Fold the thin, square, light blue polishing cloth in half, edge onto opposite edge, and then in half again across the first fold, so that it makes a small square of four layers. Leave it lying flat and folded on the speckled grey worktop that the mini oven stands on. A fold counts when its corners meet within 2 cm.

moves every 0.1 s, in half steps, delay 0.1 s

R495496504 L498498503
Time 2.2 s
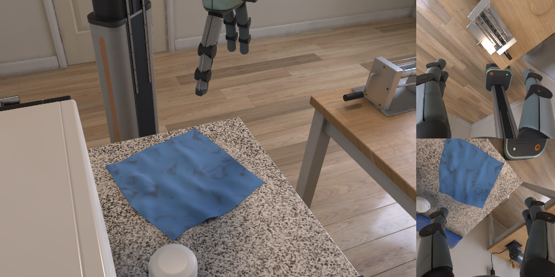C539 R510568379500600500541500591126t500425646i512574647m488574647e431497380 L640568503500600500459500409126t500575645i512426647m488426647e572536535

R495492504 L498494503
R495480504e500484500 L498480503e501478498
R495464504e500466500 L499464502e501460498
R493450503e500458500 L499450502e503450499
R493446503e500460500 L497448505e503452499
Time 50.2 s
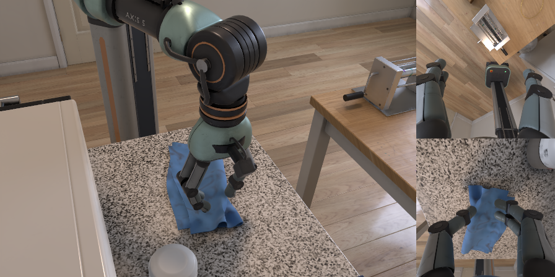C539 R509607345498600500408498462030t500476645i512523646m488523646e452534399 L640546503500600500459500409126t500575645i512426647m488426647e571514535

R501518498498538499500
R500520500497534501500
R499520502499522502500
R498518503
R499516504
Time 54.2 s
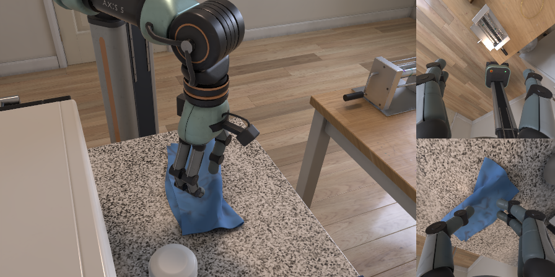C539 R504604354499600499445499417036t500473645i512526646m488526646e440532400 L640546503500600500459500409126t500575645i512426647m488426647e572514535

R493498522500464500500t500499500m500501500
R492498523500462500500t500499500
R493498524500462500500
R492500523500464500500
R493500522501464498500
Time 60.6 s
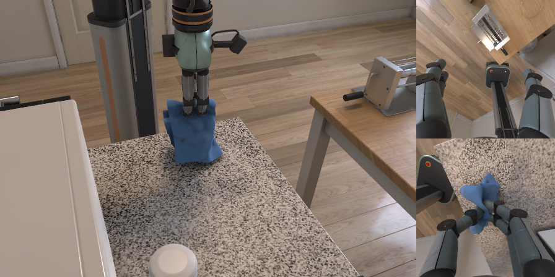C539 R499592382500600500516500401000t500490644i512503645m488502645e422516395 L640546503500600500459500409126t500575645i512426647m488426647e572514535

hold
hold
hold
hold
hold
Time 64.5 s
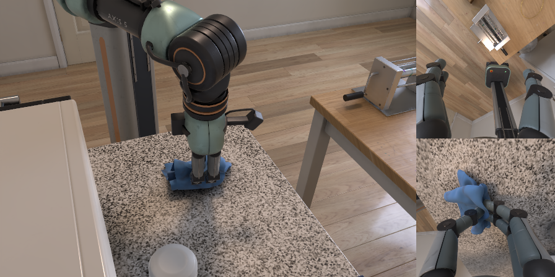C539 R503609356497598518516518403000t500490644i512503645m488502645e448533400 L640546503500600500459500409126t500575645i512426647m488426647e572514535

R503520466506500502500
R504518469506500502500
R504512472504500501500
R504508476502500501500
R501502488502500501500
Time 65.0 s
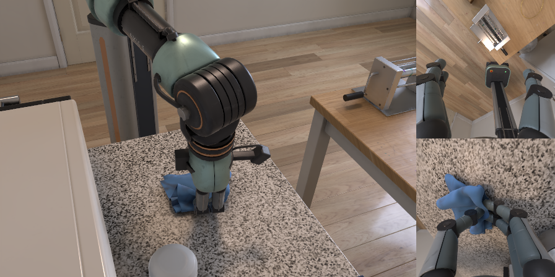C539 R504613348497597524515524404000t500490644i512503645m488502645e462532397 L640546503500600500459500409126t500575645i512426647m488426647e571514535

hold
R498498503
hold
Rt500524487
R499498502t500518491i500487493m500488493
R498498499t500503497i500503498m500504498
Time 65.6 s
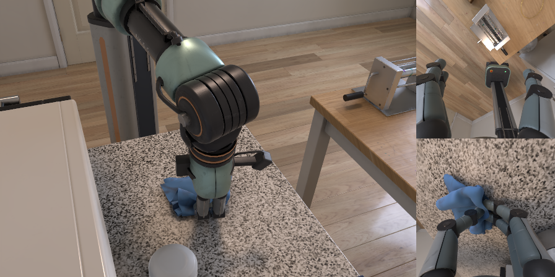C539 R505614347496597524515525404000t500490644i512503645m488502645e467530396 L640546503500600500459500409126t500575645i512426647m488426647e571514535

R499498497t500490501i500516501m500517501
R499498497t500486502i500519501m500519501
R499496497t500484503i500518502m500517502
R499496497t500492502i500509501m500508501
R499496497t500498500i500503500
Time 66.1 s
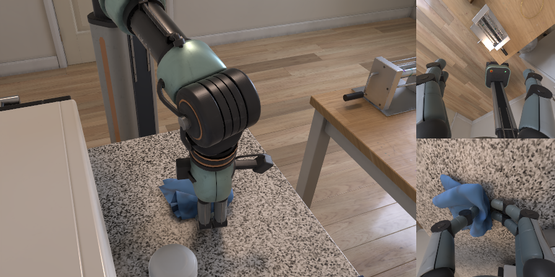C539 R505614346496597524515525404024t500479645i512520646m488519646e469529396 L640546503500600500459500409126t500575645i512426647m488426647e571514535

Rt500501500
R500498500
R499496497
R497484501497500501500i500500501
R497468505494500498500t500497500i500503501m500505501
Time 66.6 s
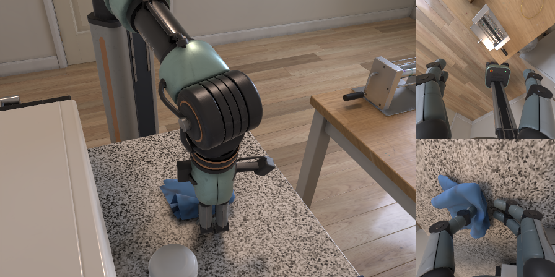C539 R505614344496597524515525404028t500477646i512522646m488521646e471527395 L640546503500600500459500409126t500575645i512426647m488426647e571514535

R492460512489500498500t500492500i500508500m500509500
R488458521485500497500t500492500
R489462527483500496500
R491466532483500496500
R489472534485500497500
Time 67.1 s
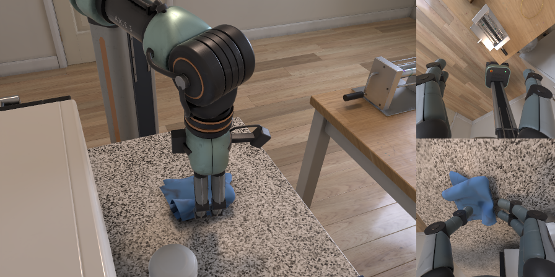C539 R503604348498599511516512402044t500469646i512530646m488530647e447530397 L640546503500600500459500409126t500575645i512426647m488426647e571514535

R490480529489500498500
R492486523492500497500
R494492516
hold
hold
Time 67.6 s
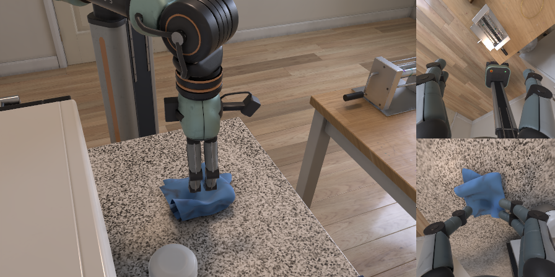C539 R502601353500600503516503401045t500468646i512530646m488530647e438528397 L640546503500600500459500409126t500575645i512426647m488426647e572514535

R516498508500500500500t500502500i500499500m500498500
R534498513497502501500t500503500i500498500
R548504518496502499500t500508498i500494499m500494499
R549514521494502498500t500503500i500498500m500498500
R538532518494502498500t500507498i500495499m500494499
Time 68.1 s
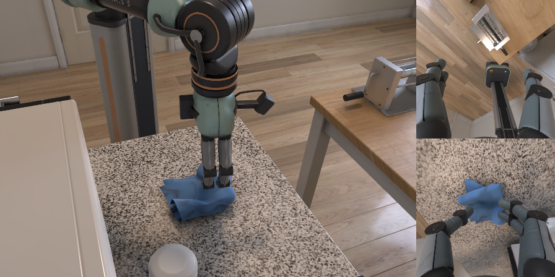C539 R508601355500600502515502401039t500472645i512528646m488528647e443532400 L640546503500600500459500409126t500575645i512426647m488426647e572514535

R524544511494502501500t500497501i500501501m500501501
R513546506
R504540505498500499500t500496501m500502500
R499532504m500501500
R498520503t500497500i500503500m500503500
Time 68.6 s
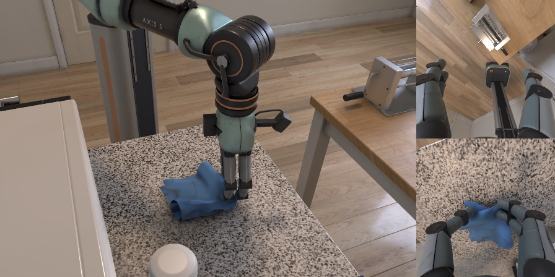C539 R515612357500600499514499401038t500472645i512527647m488527647e452540406 L640546503500600500459500409126t500575645i512426647m488426647e571514535

R495510504498494499500m500504500
R493506507500488500500t500496500i500504500m500506501
R492506509502488501500t500495500m500508501
R492506509502488501500t500494500i500503500m500509501
R492506509502488501500t500492501i500504500m500510501
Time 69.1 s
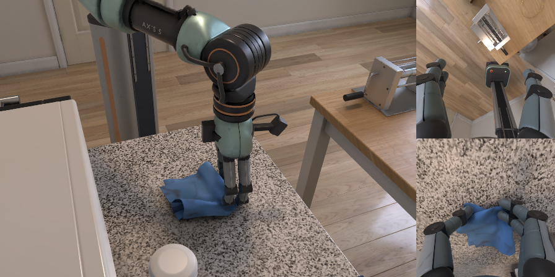C539 R514615358500600498520498402044t500469645i512531647m488529646e452540407 L640546504500600500459500409126t500575645i512426647m488426647e571514535

R492506509503490499500t500492501i500504500m500510501
R492506509503490499500t500491501i500505500m500512501
R492506509502490501500t500490500m500512501
R492506509502492501500t500489500i500505500m500513501
R492506509501494498500t500489500m500511501
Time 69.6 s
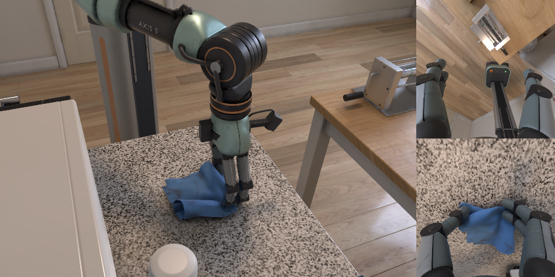C539 R513615360500600498530498405059t500461645i512537647m488539646e450540407 L640546503500600500459500409126t500575645i512426647m488426647e572514535

R493504507501496498500
hold
Rt500504500i500497500m500498501
Rt500515499i500491499m500489500
Rt500504500i500500499m500496500
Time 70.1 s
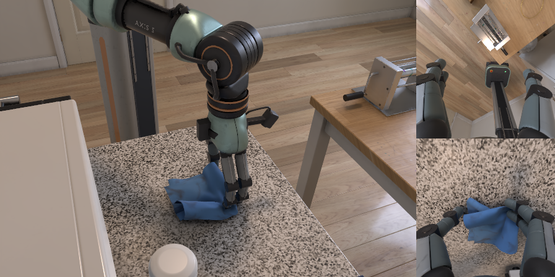C539 R512615361501600498533498406072t500453645i512539647m488545646e448540408 L640546504500600500459500409126t500575645i512426647m488426647e572514535

Rt500505500i500496500m500495500
Rt500512498i500489498m500487499
Rt500515498i500486498m500486499
Rt500509499i500490499m500489500
Rt500504500i500494500m500493500
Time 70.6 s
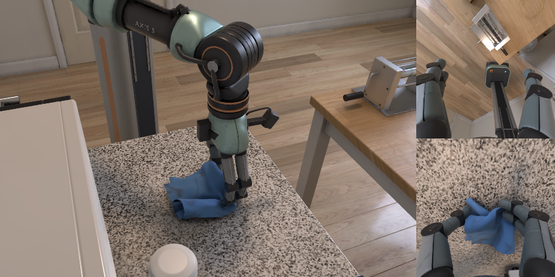C539 R512615360501600498533497406040t500472644i512525645m488532645e448540408 L640546503500600500459500409126t500575645i512426647m488426647e572514535

Ri500497501m500495501
Rt500500501m500497501
hold
Rt500499501i500500501
Rt500496501i500505501m500502501
R495500504t500489501i500514501m500509501
Rt500485500i500520500m500513501
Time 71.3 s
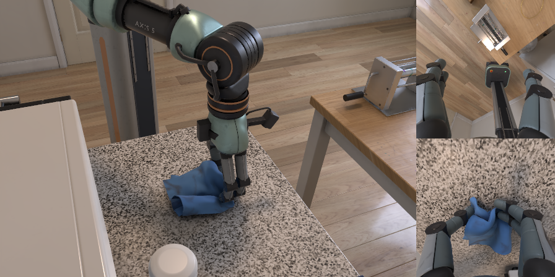C539 R513615360501600498533498406036t500472645i512522646m488529646e449540408 L640546503500600500459500409126t500575645i512426647m488426647e572514535

R496500502502500501500t500487500i500517500m500514501
Rm500513501
Rm500511500
Rm500509500
hold
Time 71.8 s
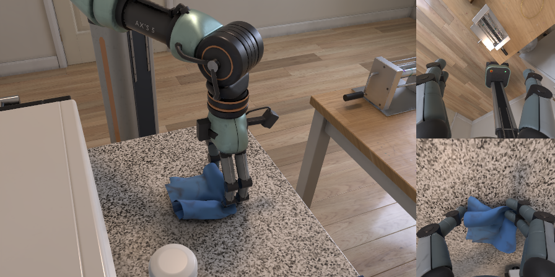C539 R512615361500600498533498406069t500457645i512542647m488543646e448540408 L640546503500600500459500409126t500575645i512426647m488426647e572514535

hold
Rm500502501
Rm500501501
Rm500500501
Rm500499501
R496498502m500498500
R494480501502502501500
R492460497502504501500m500497500
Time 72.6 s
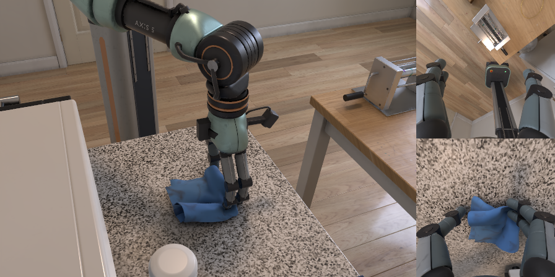C539 R512614361500600498533498405071t500456645i512543647m488546647e448540408 L640546503500600500459500409126t500575645i512426647m488426647e572514535

R483446489501510498500
R472444481503516499500m500498500
R468456476502516501500
R469470474502512501500
R473482479500508500500
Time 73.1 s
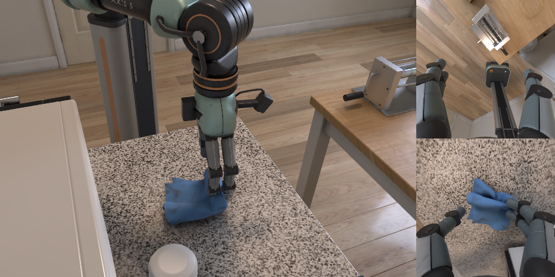C539 R506602356500600500522500402070t500456645i512543647m488544647e441533401 L640546503500600500459500409126t500575645i512426647m488426647e571514535

R478490486500506500500
R487494494
R496496499
hold
hold
R489496505497494501500t500504500i500496500m500496500
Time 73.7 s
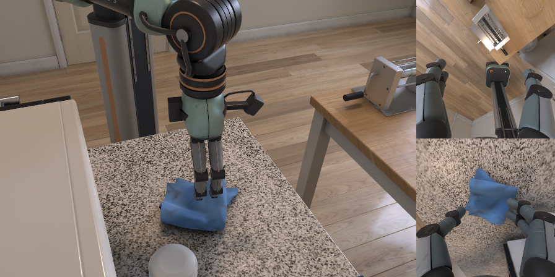C539 R503601352500600500519500402070t500456645i512543647m488544647e438529398 L640546503500600500459500409126t500575645i512426647m488426647e572514535

R479494506493486503500t500512500i500488500m500488500
R468494508489478505500t500512500i500488500m500488500
R463494509487472506500t500512500i500488500m500488500
R460494509485468504500t500512500i500488500m500488500
R461496508484468506500t500511500i500489500m500488500
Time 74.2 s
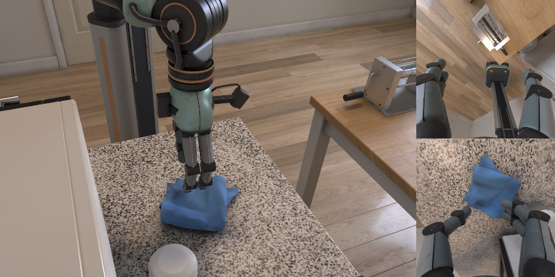C539 R497600353497600492533494406047t500468646i512531647m488532647e431524397 L640546503500600500459500409126t500575645i512426647m488426647e572514535

R461498505486468507500t500507498i500494499m500494499
R462498506486468507500t500503500i500497500m500497500
R463500504484468506500t500506499i500496499m500496499
R464502503484468506500t500514496i500489497m500489497
R464502503486468507500t500502500i500498500m500498500
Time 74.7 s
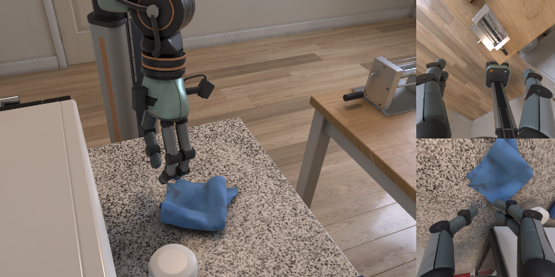C539 R487600354496597477561484422025t500479645i512521646m488522646e420512394 L640546503500600500459500409126t500575645i512426647m488426647e572514535

R464502503486466507500t500496501i500501501
R468504501484468506500
R469506499484468506500
R471506500486468507500
R472506498486466507500i500501500
